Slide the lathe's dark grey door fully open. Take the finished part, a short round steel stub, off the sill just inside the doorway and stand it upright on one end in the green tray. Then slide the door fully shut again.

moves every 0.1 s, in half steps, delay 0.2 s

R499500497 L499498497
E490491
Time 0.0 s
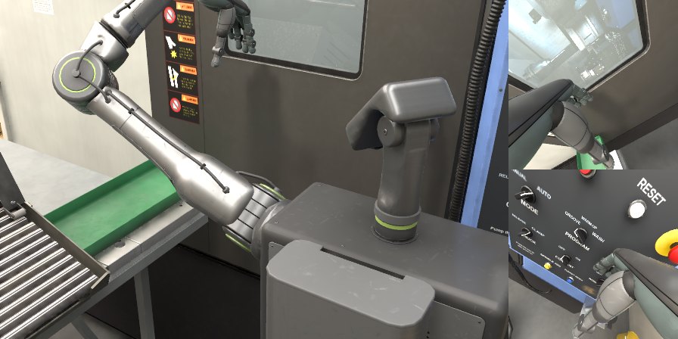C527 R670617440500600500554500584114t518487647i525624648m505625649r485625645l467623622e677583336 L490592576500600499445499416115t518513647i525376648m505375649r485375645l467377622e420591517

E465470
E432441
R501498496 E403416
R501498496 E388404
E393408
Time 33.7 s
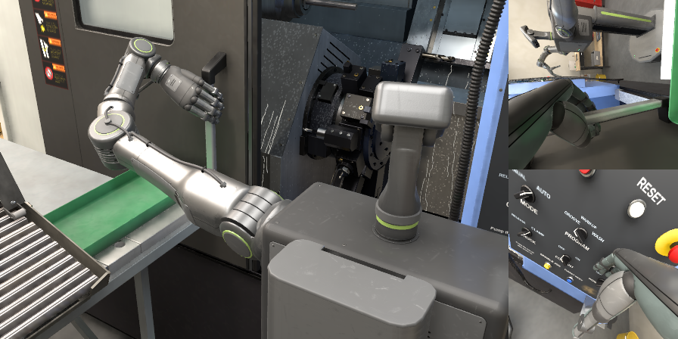C527 R671618440500600500554500584114t518487647i525624648m505625649r485625645l467623622e677583336 L472646615568564536455497589013t517457645i524422649m505431649r485433645l468430629e424633544

L482496501t505468485l499502500
L480496502
L482494501
L482494501
L482494501
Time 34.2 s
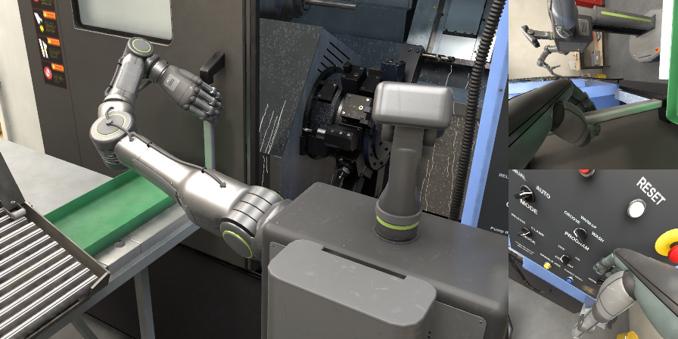C527 R671618440500600500554500584114t518487647i525624648m505625649r485625645l467623622e677583336 L471646616568564536455498589013t517457645i524423649m505431649r485433645l469430630e425634545

hold
hold
hold
hold
hold
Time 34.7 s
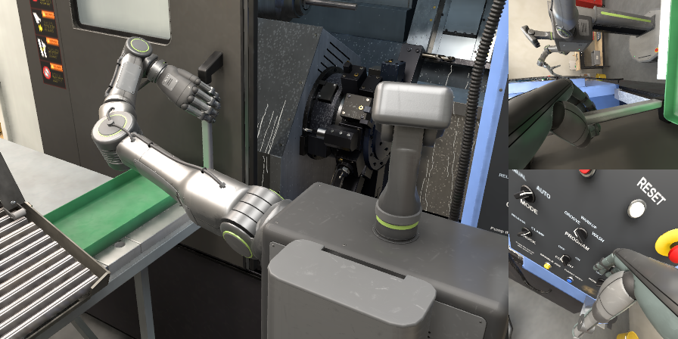C527 R671618440500600500554500584114t518487647i525624648m505625649r485625645l467623622e677583336 L470646616568564536455498589013t517457645i524423649m505431649r485433645l469430630e426635546

L489494497
L487494497
L485494498493494506500t507468485l497502500
hold
L483494499
L483494499491494505500
hold
L485496498491492505500
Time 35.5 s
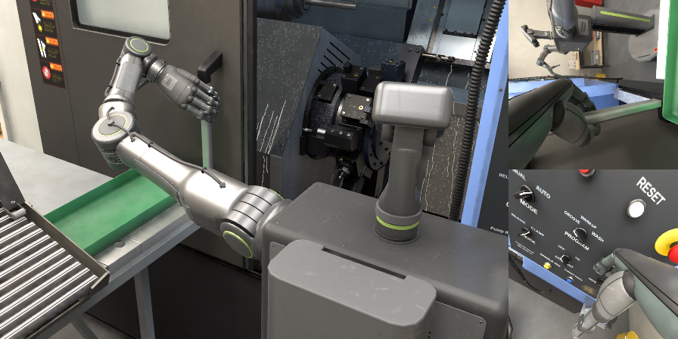C527 R671618440500600500554500584114t518487647i525624648m505625649r485625645l467623622e677583336 L469646617567564537454497589013t517457645i524422649m505431649r485433645l469430630e426634546

L485496498
hold
L485494498491494507500
hold
Lt506468485l499503500
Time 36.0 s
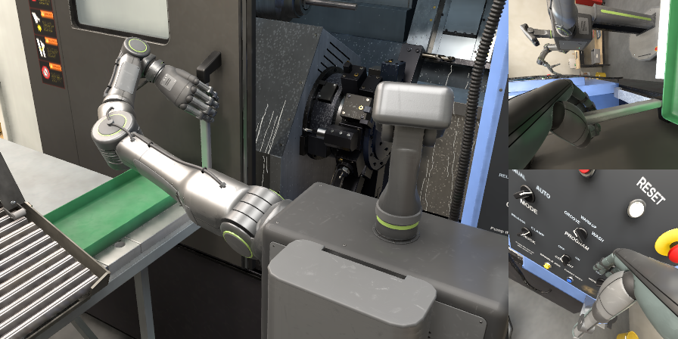C527 R671618439500600500554500584114t518487647i525624648m505625649r485625645l467623622e677583336 L469646617567564538453497588013t517457645i524422649m505431649r485433645l469430630e426634546

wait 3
E502500
E518494
E547484
E582473
E609464
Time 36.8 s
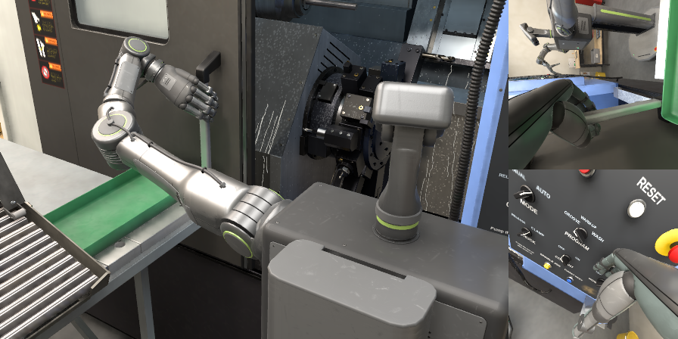C527 R671618440500600500554500584114t518487647i525624648m505625649r485625645l467623622e677583336 L468646617567564538453497588013t517457645i524423649m505431649r485433645l470430630e426634546

Ll497502500 E622459
E617461
E594469
E559480
hold
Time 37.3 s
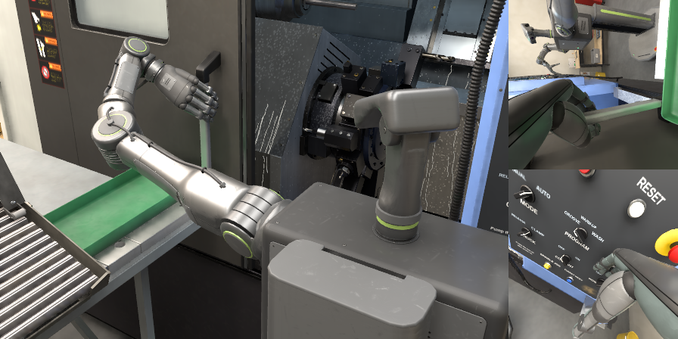C527 R671618440500600500554500584114t518487647i525624648m505625649r485625645l467623622e677583336 L468646617567564538453497588013t517457645i524423649m505431649r485433645l469430630e426634546

hold
hold
hold
hold
hold
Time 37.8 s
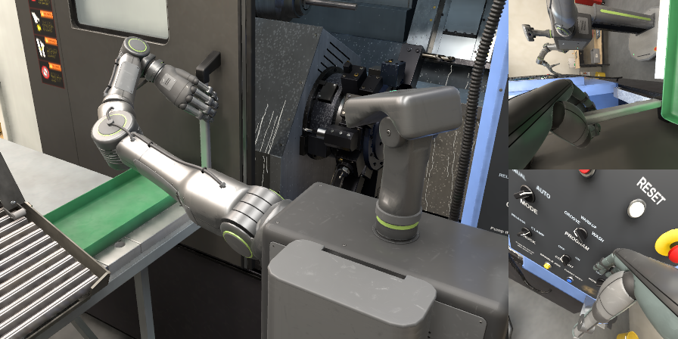C527 R671618440500600500554500584114t518487647i525624648m505625649r485625645l467623622e677583336 L468646617567564538453497588013t517457645i524423649m505431649r485433645l469430630e426634546

hold
L486494497491494504500
L483494498491492504500
L482494500
L479494502491492504500
L479494502491492504500
L478494504491490504500
L476494503
L479494502490490506500
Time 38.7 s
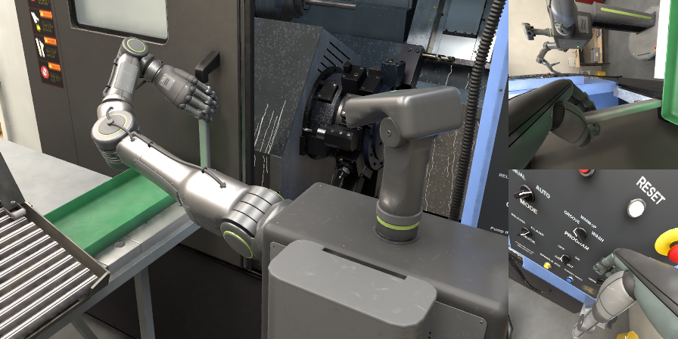C527 R671618439500600500554500584114t518487647i525624648m505625649r485625645l467623622e677583336 L467646618566564539451497587013t516457645i524423649m505431649r485433645l469430630e426634546

L479494502
L479494501490490506500
L479494501
L479494501490490506500
L479494501
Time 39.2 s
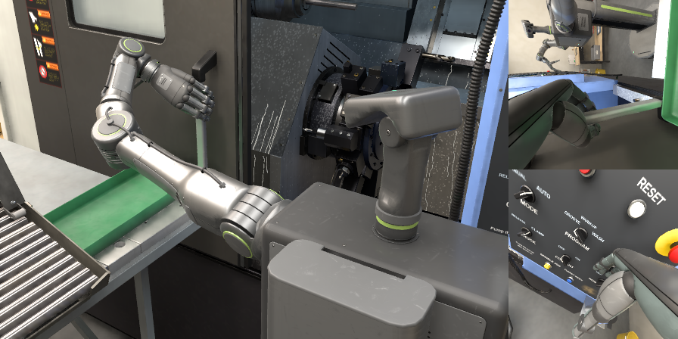C527 R671618440500600500554500584114t518487647i525624648m505625649r485625645l467623622e677583336 L465646619565564541449497586013t516457645i524423649m505431649r485433645l469430630e426634546

L481494502490490506500
hold
hold
L487494495490494506500
hold
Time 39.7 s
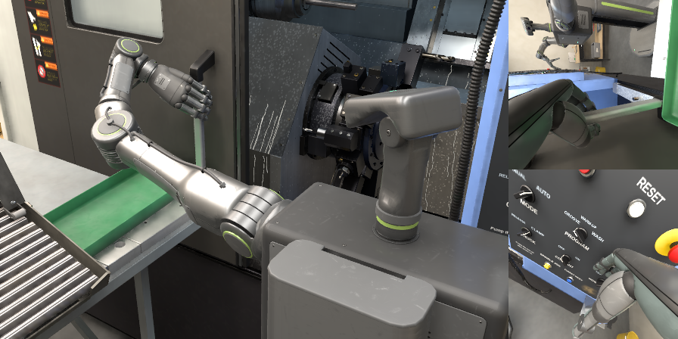C527 R671618440500600500554500584114t518487647i525624648m505625649r485625645l467623622e677583336 L464646620565563543447498585013t516457645i524423649m505432649r485433645l469430630e426634546

L489494495
hold
L488494496
L485494499490492506500
L481494502490490506500
L478494504490488506500
L475494505490488506500
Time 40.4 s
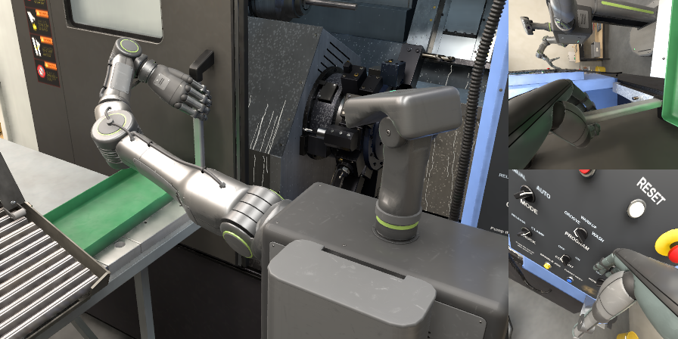C527 R671618439500600500554500584114t518487647i525624648m505625649r485625645l467623622e677583336 L463646621564563543446497584012t516457645i524422649m505432649r485433645l469430630e426634546

L475494505490488506500
L475494505
L476494503488488505500
L479494502488488505500
L479492502489488508500
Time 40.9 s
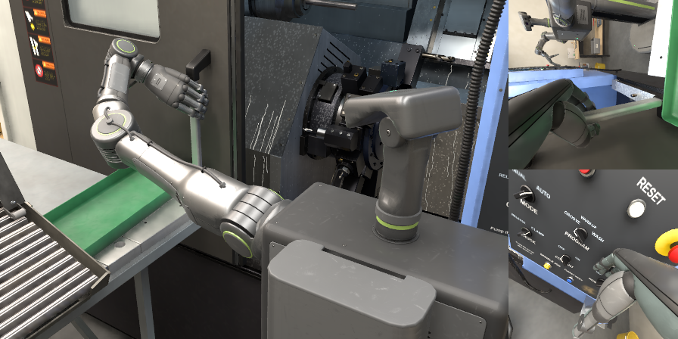C527 R671618440500600500554500584114t518487647i525624648m505625649r485625645l467623622e677583336 L461646623563563546443497582012t515457645i524423649m505432649r485433645l470430630e426633546

L479492502489488508500
L479494502489488508500
L479494502487488507500l497501500
L479492502487488507500
L478492504488488505500
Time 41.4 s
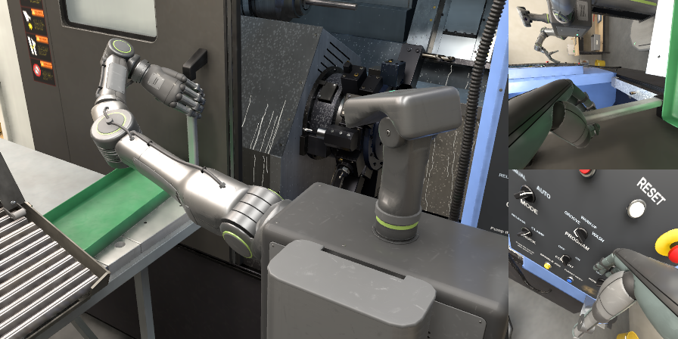C527 R671618440500600500554500584114t518487647i525624648m505625649r485625645l467623622e677583336 L458646624561563548440497580012t515457645i524422649m505433648r485433645l470430630e426633546

L478492504488488505500
L479492502487488507500
L479492502487488507500
L479492502487488507500
L479492501487488507500
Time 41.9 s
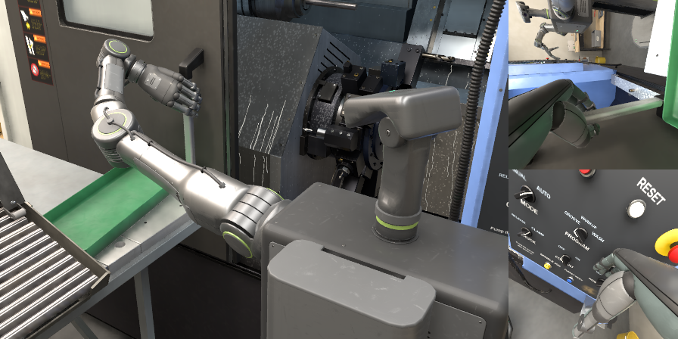C527 R671618440500600500554500584114t518487647i525624648m505625649r485625645l467623622e677583336 L456646626559562551437498577011t515457645i524423649m505433648r485433645l470430630e426633546

L479492501487488507500
L479492501487488507500
L479492501487486507500
L479492501
L482492500487488507500
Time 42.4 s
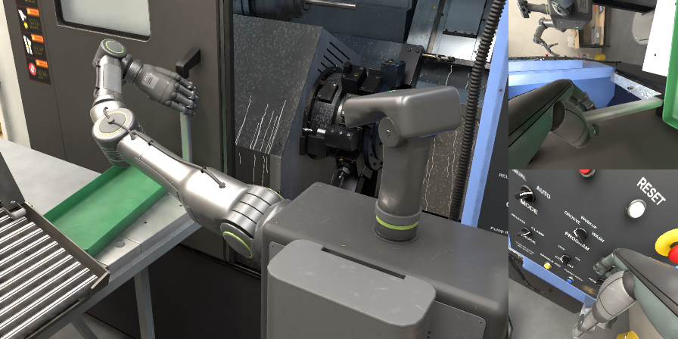C527 R671618440500600500554500584114t518487647i525624648m505625649r485625645l467623622e677583336 L453646627557562553434497575011t514457645i524423649m505434648r485433645l470430630e427633547

hold
hold
hold
hold
L491492491l498502499
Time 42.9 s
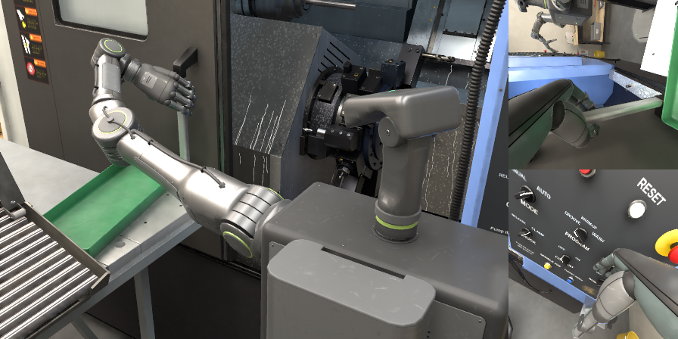C527 R671618440500600500554500584114t518487647i525624648m505625649r485625645l467623622e677583336 L452646629554564555431497573010t515457645i524423649m505436647r485433645l470429630e426632546

L488494494488494501500t507468485m500506498l499503499
L484494496489492499500
L480494499491490500500
L478494500491488500500
L477494502
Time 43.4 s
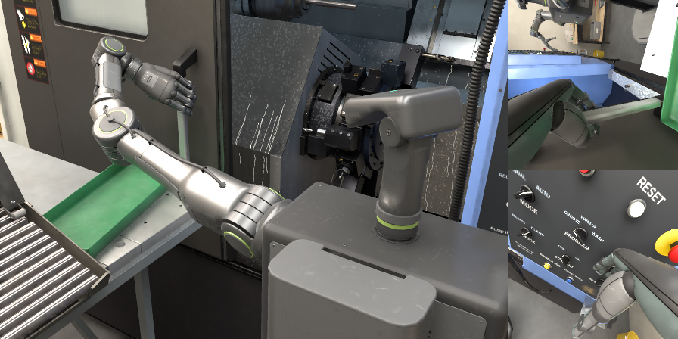C527 R671618439500600500554500584114t518487647i525624648m505625649r485625645l467623622e677583336 L452646629552565555430496571009t515457645i524423649m504438647r485433645l469430630e426632546

L477494502489488499500
L477494502
L478494500492488498500
L479494501492488498500
L479494501492488498500
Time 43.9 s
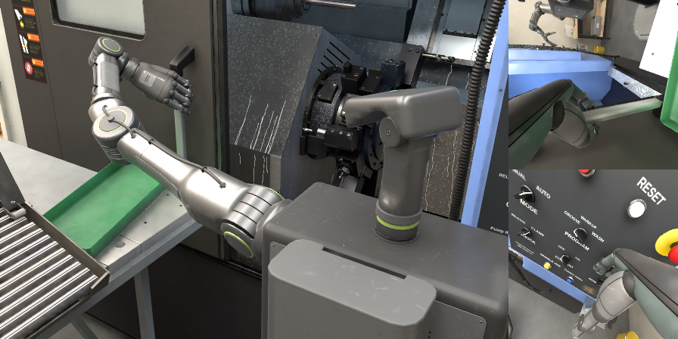C527 R671618440500600500554500584114t518487647i525624648m505625649r485625645l467623622e677583336 L449646631550565557427497568009t515457645i524423649m505439646r485433645l469431630e427632546

L478494500491490500500
L478494500491490500500
L478494500492488498500
L478494500492488498500
L476494499492488498500
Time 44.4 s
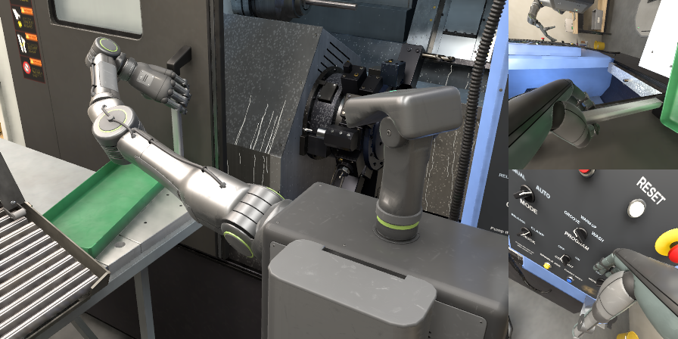C527 R671618440500600500554500584114t518487647i525624648m505625649r485625645l467623622e677583336 L447646632547565560423497564007t515456645i524422649m505440646r485433645l469431629e426631546

L476494499492490498500
L477494497489490499500
L478494495489490499500
L478494495489490499500
L478494495490490497500
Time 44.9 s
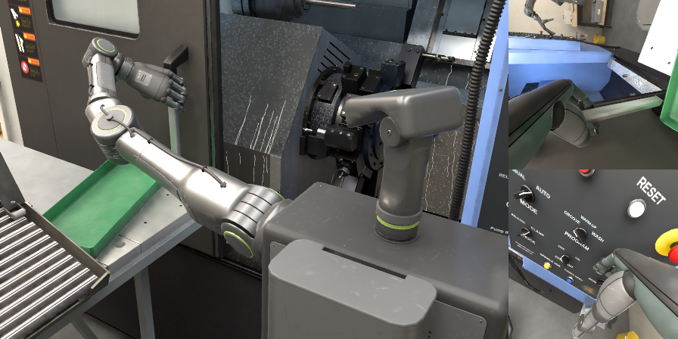C527 R671618440500600500554500584114t518487647i525624648m505625649r485625645l467623622e677583336 L445646634543565563420496559005t516454645i524423649m505441645r485433645l468431629e426631545

L479494494490492497500
L479494494490492497500
Lt507468484i500528490m501507498r500503500
Lr500505500
hold
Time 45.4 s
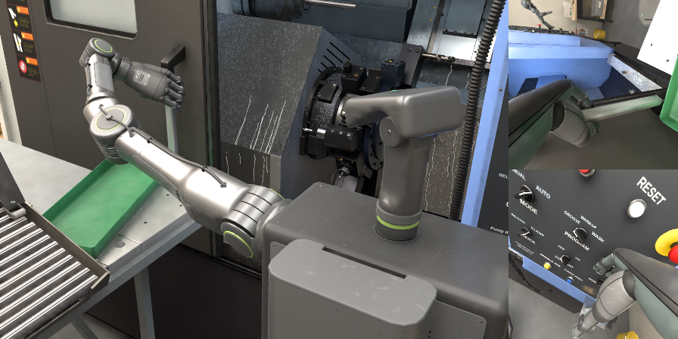C527 R671618440500600500554500584114t518487647i525624648m505625649r485625645l467623622e677583336 L442646636540564565417496555003t516453645i524423649m505441646r485434645l468432629e425630545

L498498495500500500500
hold
hold
Lt505468484i500528490m500507497r500501500
L496498491
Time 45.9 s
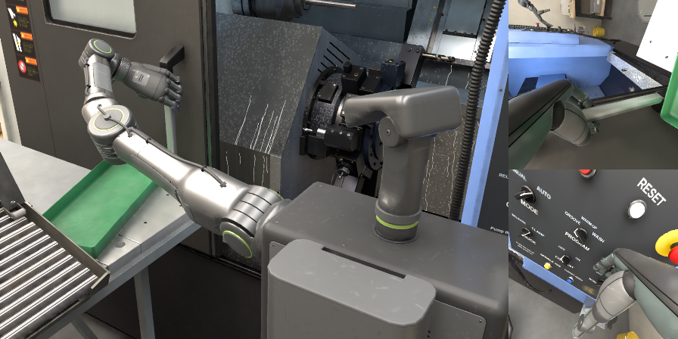C527 R670617440500600500554500584114t518487647i525624648m505625649r485625645l467623622e677583336 L442646637540562567417495555001t518452645i524424649m505442646r485438645l468432629e424630544

hold
hold
L492500494
L488500496496498500500
L486500497
